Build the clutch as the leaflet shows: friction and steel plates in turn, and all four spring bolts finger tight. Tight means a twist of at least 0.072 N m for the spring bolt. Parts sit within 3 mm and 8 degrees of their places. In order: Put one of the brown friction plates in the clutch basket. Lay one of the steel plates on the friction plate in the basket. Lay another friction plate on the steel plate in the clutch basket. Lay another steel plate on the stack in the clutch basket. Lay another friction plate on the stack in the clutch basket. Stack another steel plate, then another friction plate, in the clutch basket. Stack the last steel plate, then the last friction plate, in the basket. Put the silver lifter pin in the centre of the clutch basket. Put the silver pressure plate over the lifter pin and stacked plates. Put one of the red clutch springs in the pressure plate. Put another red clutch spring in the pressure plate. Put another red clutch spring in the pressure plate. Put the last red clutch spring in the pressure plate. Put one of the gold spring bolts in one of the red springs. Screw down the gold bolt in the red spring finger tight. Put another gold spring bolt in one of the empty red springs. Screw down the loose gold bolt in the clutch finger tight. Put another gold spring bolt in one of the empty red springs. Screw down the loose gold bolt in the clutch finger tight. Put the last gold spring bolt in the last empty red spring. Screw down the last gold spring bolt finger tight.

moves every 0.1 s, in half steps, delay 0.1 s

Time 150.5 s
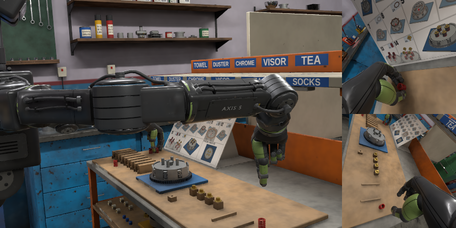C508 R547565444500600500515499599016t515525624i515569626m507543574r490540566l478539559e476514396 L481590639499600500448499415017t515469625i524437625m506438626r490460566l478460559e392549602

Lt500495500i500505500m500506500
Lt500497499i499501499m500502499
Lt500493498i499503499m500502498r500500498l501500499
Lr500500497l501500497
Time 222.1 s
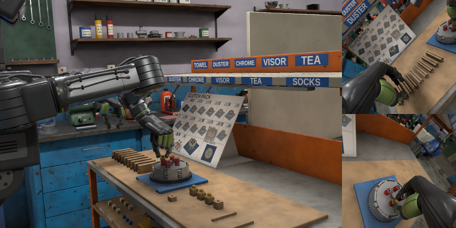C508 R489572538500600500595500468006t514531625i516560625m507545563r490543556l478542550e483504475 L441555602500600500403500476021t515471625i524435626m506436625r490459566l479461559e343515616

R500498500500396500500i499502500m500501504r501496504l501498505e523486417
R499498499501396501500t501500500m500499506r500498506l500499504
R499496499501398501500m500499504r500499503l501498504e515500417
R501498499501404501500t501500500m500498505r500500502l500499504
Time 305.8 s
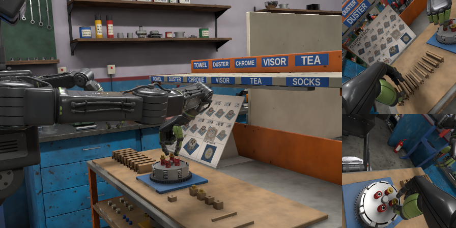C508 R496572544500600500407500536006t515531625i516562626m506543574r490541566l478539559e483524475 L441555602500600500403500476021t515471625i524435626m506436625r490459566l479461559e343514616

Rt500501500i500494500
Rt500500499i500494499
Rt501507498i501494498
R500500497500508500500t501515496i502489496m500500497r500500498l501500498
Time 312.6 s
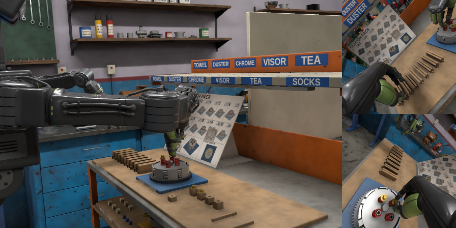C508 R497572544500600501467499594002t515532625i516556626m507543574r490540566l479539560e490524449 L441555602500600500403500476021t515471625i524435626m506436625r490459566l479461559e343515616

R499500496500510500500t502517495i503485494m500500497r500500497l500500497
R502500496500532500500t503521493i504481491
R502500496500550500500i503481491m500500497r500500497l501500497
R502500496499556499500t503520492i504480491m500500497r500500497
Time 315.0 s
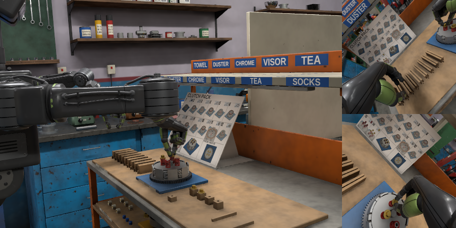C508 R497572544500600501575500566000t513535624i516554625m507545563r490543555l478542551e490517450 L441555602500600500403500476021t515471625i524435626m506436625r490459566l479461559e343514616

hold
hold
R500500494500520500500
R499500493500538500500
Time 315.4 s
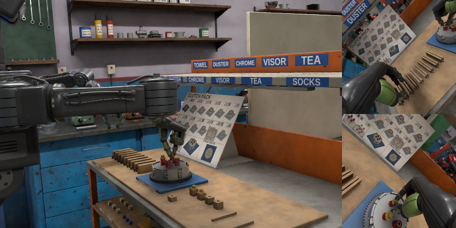C508 R497572544500600500582500557000t513535624i516554625m507545563r490543555l478542551e490517453 L441555602500600500403500476021t515471625i524435626m506436625r490459566l479461559e343514616

R497500494500528500500e497498523
R499500496499510501500
Rt508521492i503482492
hold
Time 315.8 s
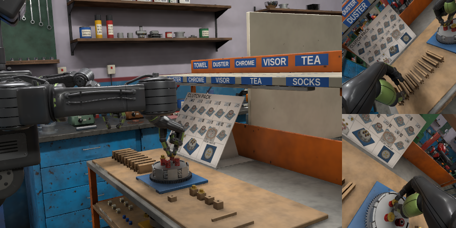C508 R497572543500600500591500541000t512535624i517554626m507545563r490543555l478542551e489516457 L441555602500600500403500476021t515471625i524435626m506436625r490459566l479461559e343514616

R497502497500502500500i500481491
R497500500500512500500t506522492i495480490
R500500497500524500500
R504500493500530500500t510520492i499479490
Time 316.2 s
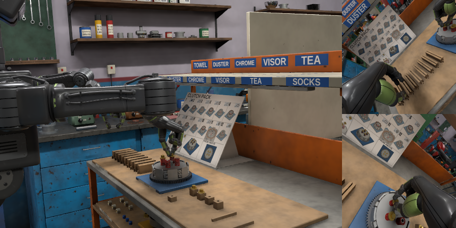C508 R496572544500600501593500536000t512537624i519554626m507545563r490543555l478542551e489517459 L441555602500600500403500476021t515471625i524435626m506436625r490459566l479461559e343514616

R505498487497530500500t503520492
R502496484497518500500
Rt494513495
hold
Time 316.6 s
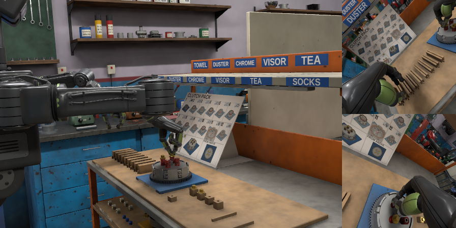C508 R497573545500600501598500521000t523544622i518552625m507545563r490543555l478542551e488517463 L441555603500600500403500476021t515471625i524435626m506436625r490459566l479461559e343514616

R499496484497502500500
Ri502481491
Rt495512495i502481491
Rt494506497i501488494m500500502r500499502l500499501
Rt492495500i499500498m500499507r500499504l501498505
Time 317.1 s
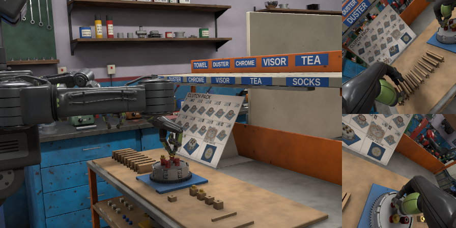C508 R497573545500600501598500520000t524544622i518552625m507545563r490543556l478542551e488518463 L441555603500600500403500476021t515471625i524435626m506436625r490459566l479461559e343514616

Rt492487502i498509500m499500508r500498508l501499506
Rt490486503i497510501m499500506r500499505l501498507
Rt489487502i498510501
Rt494493501m500500502r500500502
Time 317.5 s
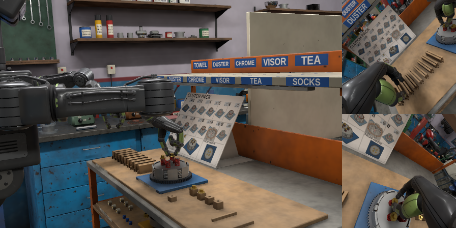C508 R497572542500600500598500519008t515530624i515563625m506544572r490540563l479539559e488517462 L441554601500600500403500476021t515471625i524435626m506436625r490459566l479461559e343514616

Rt500499500i500501500m500500502
R500498503500498500500t502502500i500499500r500500502
R499496499500494500500r500500502
R499494496500484500500m500499501e505492487
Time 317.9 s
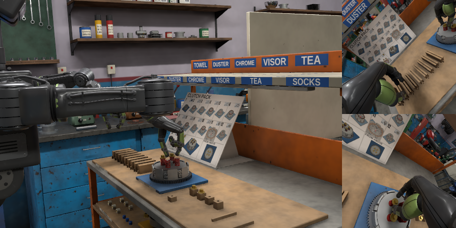C508 R497573543500600500598500520010t514529625i515564625m506544573r490540565l479539559e488517462 L441555602500600500403500476021t515471625i524435626m506436625r490459566l479461559e343514616

R499494496501450501500
R500496497501418501500
R500498497500404500500e512500431
R499498499500402500500
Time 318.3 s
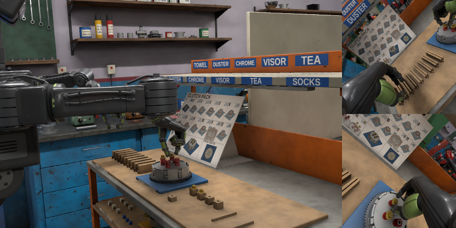C508 R497572543500600499579501561008t515530625i515563625m506543574r490540566l479539559e490517454 L441555602500600500403500476021t515471625i524435626m506436625r490459566l479461559e343514616

R500498500503410500500e504492458 Le501500499
R500498500503420500500
R499496499503426500500
R499498499501426501500
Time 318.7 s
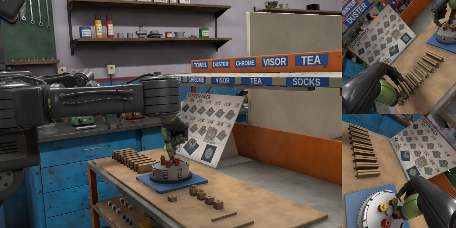C508 R497572544500600500519500598008t515530625i515563625m506543574r490540566l479539559e491516444 L441555602500600500403500476021t515471625i524435626m506436625r490459566l479461559e343514616

R500500497501426501500
R499500499501446501500
R499498499503476500500
R497498497501494499500
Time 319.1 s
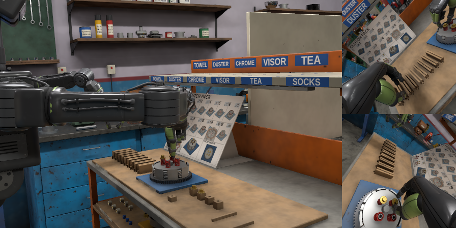C508 R497572544500600500482500598008t515530625i515563625m506543574r490540566l479539559e490521446 L441555602500600500403500476021t515471625i524435626m506436625r490459566l479461559e343514616

hold
R499498496
hold
hold
R502498496
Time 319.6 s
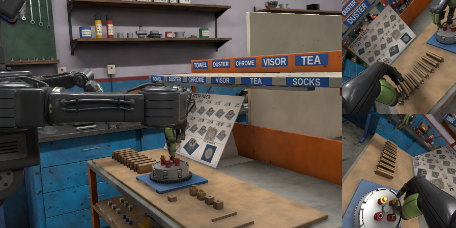C508 R497572544500600500481500598008t515530625i515563625m506543574r490540566l479539559e490521446 L441555602500600500403500476021t515471625i524435626m506436625r490459566l479461559e343514616

hold
hold
R499498496t500502500i500499500
Rt500505500i500495500
Rt500505500
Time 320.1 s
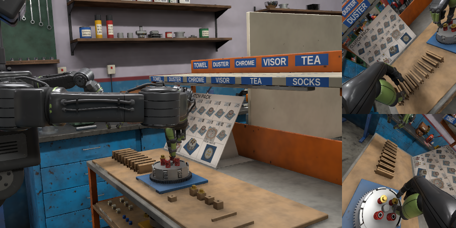C508 R497572543500600500481500598006t515532625i516562626m506543574r490540566l479539559e490521446 L441555602500600500403500476021t515471625i524435626m506436625r490459566l479461559e343514616

Rt500505500i500495500
Rt500505500i500499500
Rt501505498i501495498
Rt501508497i502491497m500500498r500500498l500501498
R499498499500516500500t501511497i502489497m500500497r500500497l501500497
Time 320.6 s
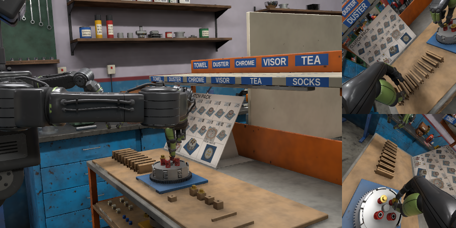C508 R497572543500600500481500598000t515536625i516559625m506543574r490540566l479539559e490521446 L441555602500600500403500476021t515471625i524435626m506436625r490459566l479461559e343514616

R499498499500544500500t501511497i502489497m500500497r500500497l501500497e502474490
R499500496500560500500t501513496i501489497m500500497r500500497l500500498
R499500496500564500500t502515495i502488496m500500497r500500497l500501498
R499500496500564500500t503516495i502487495m500500497l500501498
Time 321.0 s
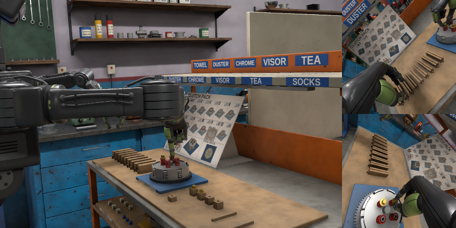C508 R497572543500600500515500599000t513536624i516556625m506543570r490540562l479539556e491515444 L441555602500600500403500476021t515471625i524435626m506436625r490459566l479461559e343514616

R500500497500564500500t505516494i502486494m500500497r500501498l500501498
R502500496500548500500t506517494i501485494m500500497r500501498l500501498
R502500496500522500500t508518493i502485494r500501498
Rt509520493i502484494m500501498r500501498l500501498
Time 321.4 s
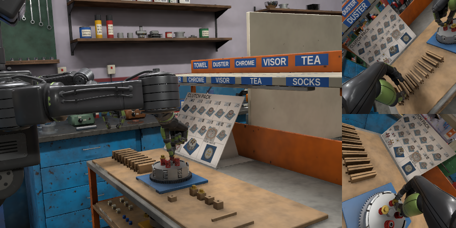C508 R497572544500600500551499586000t510537624i516555625m506544566r490541559l478541553e491514445 L441555602500600500403500476021t515471625i524435626m506436625r490459566l479461559e343514616

Rt510521492i503484493m500501498r500501498
hold
R502500496500508500500
R500500494500518500500t510520492i501483492m500501498r500501499
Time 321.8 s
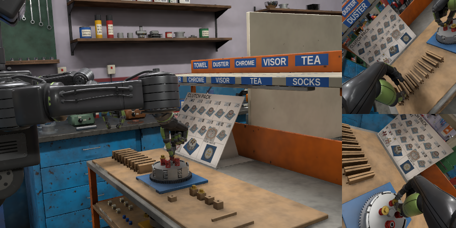C508 R497572543500600501552499585000t512537624i518555625m506545564r490542557l478542552e490514446 L441555602500600500403500476021t515471625i524435626m506436625r490459566l479461559e343514616

R500500494499518501500
R502500496499510501500e500494508
Le503500500
hold
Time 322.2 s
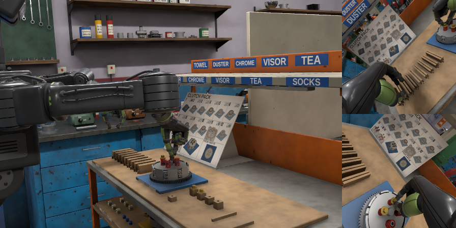C508 R498572543500600500561500579000t515538624i516555624m506546563r490543556l478542552e490513447 L441554602500600500403500476021t515471625i524435626m506436625r490459566l479461559e343514616

Rt506518493i503485494l500500499
Rt503509497i501493497
Rt500499500i500500499l500500501
R493498501t500497500i500502500l500500501
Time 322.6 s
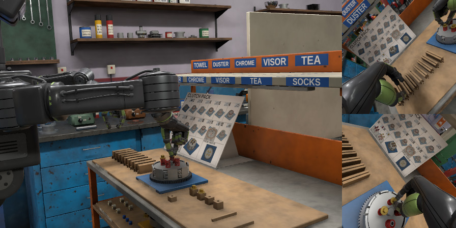C508 R498572542500600500561500579000t515538624i516555625m506546563r490543556l478542551e490513447 L441555602500600500403500476021t515471625i524435626m506436625r490459566l479461559e343514616

Rt500496500i499504500
Rt501496500
Ri499503500
hold
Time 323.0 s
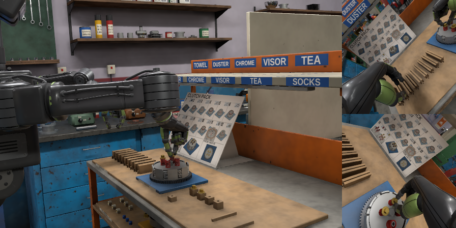C508 R497572543500600500560500580004t515533624i516559624m506546563r490543556l478542552e490513447 L441555602500600500403500476021t515471625i524435626m506436625r490459566l479461559e343514616

Rt500498500m500501503r500500503l500500501
Ri500502500m500498506r500499504l501498505
Ri500502501m500498508r500498507l501499503
R502486493m500499504l501498504
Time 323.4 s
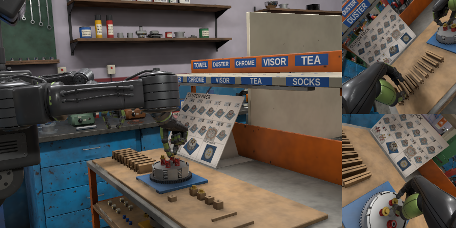C508 R497572543500600500560500580007t515531624i516562625m506544567r490542560l478540555e490513447 L441555602500600500403500476021t515471625i524435626m506436625r490459566l479461559e343514616

R507468487500498500500m500500502r500500503l501499503
R518472464500488500500m500500502r500500502l501499503
R527494430500476500500l500500502e499498426
R535510409500468500500m500500502r500499501e494506406
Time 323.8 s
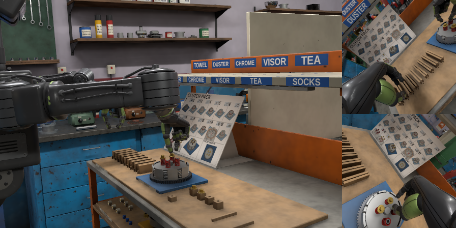C508 R499568540500600500557500582007t515531624i516563626m506544570r490541564l479539558e490512442 L441555602500600500403500476021t515471625i524435626m506436625r490459566l479461559e343514616

R538514403500464500500m500500502r500499501l500500501e487510402
R535516406500464500500m500500502e484516416
R535514409500464500500i499500500m500500502e479516423
R538514406500464500500e475516430
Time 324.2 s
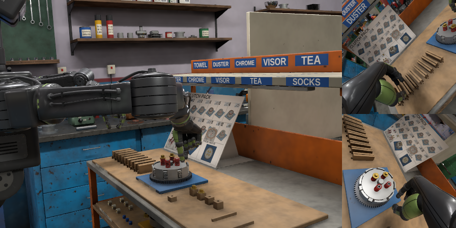C508 R508571517500600500531500595007t515531624i516563626m507543573r490540566l479539559e487514417 L441554602500600500403500476021t515471625i524435626m506436625r490459566l479461559e343514616

R536516407500464500500
R532520417500468500500
R524528433500474500500
R515536458500482500500
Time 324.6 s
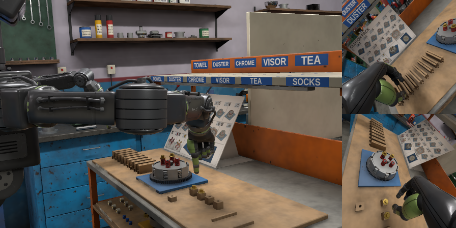C508 R516576498500600500507500600007t515531624i515563626m507543574r490540566l479539560e482519407 L441555602500600500403500476021t515471625i524435626m506436625r490459566l479461559e343514616

R506542483
R500542497
R497536500
R497524500
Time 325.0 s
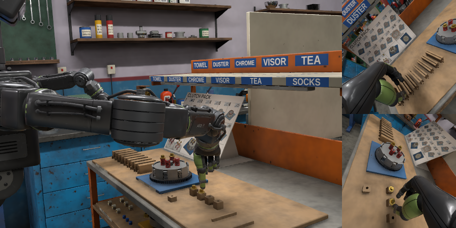C508 R517584495500600501502499600007t515531624i515563626m507543574r490540566l479539560e482523407 L441555602500600500403500476021t515471625i524435626m506436625r490459566l479461559e343514616

hold
hold
hold
hold
hold
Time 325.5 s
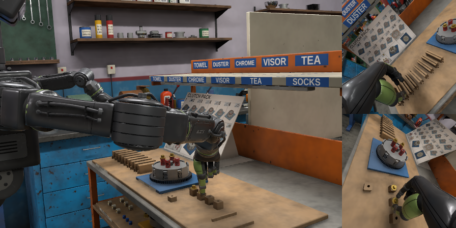C508 R517588495500600500502500600007t515531624i515563626m507543574r490540566l479539560e482524407 L441555602500600500403500476021t515471625i524435626m506436625r490459566l479461559e343514616

R497498500
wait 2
Ri500498500
Rt500504501i501494500
Ri501494500
Rt500504500i501494500
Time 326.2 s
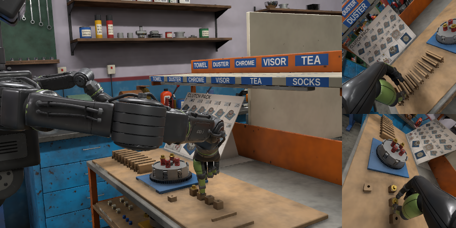C508 R517588495500600501502499600003t515533625i516559626m507543574r490540566l479539560e482524407 L441555602500600500403500476021t515471625i524435626m506436625r490459566l479461559e343514616

Ri500497499
Rt501506498i501493497m500500498r500500499l500500499
Rt501507498i501492497m500500497r500500497l501500497
R499498499m500500497
Rm500500497r500500497l501501497
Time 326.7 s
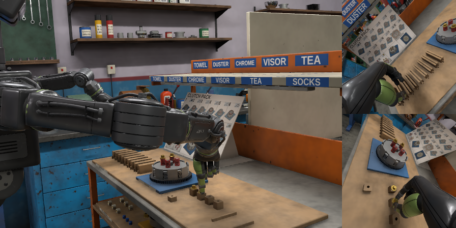C508 R517588495500600501502499600001t515535624i516558626m507544573r490540564l479539558e482524407 L441555602500600500403500476021t515471625i524435626m506436625r490459566l479461559e343514616

Rm500500497r500500497
Rm500500497r500500497l500500498
Rm500500497r500500497l500500498
R499488499
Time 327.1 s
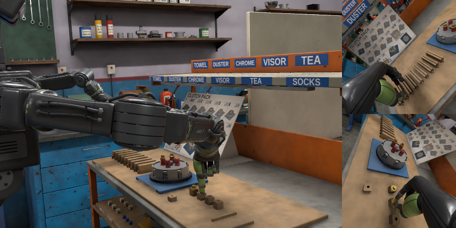C508 R517587495500600500502500600000t515536624i516558626m507544569r490540561l479540555e482524407 L441555602500600500403500476021t515471625i524435626m506436625r490459566l479461559e343514616

R497472497m500500497r499501498l500501498e501482499
R496452501500496500500t501507498i501493498
R493438510500490500500
R479442531500472500500m500501499r500502499l500501499
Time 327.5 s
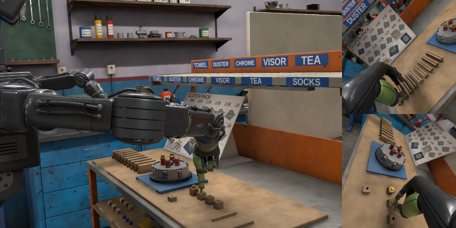C508 R517580495500600500500500600000t515535624i516556625m507544565r490541558l479541553e482520407 L441555602500600500403500476021t515471625i524435626m506436625r490459566l479461559e343515616

R463458554500448500500
R453470570500434500500
R450474572499430501500
R450476570500430500500e525492601
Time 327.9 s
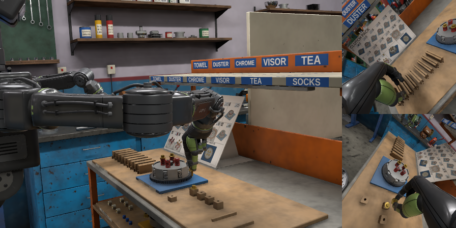C508 R509572508500600500460500592000t515535624i516556625m507545565r490542557l478541552e488520423 L441555602500600500403500476021t515471625i524435626m506436625r490459566l479461559e343515616

R450474570500430500500
R450474570500432500500
R450476570500432500500
R460486557500444500500
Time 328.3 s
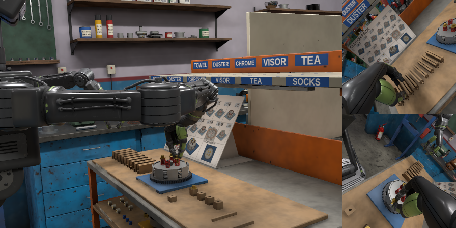C508 R499567522500600500423500564000t515535624i516556625m507545565r490542557l478541552e491519441 L441555602500600500403500476021t515471625i524435626m506436625r490459566l479461559e343514616

R472502538500462500500
R484510518500478500500
hold
hold
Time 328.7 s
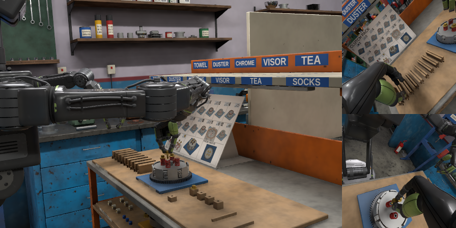C508 R493567532500600500407500536000t515535624i516556625m507545565r490542557l478541552e489519458 L441555602500600500403500476021t515471625i524435626m506436625r490459566l479461559e343514616

hold
hold
R503500497506500506500
R504504496508500512500
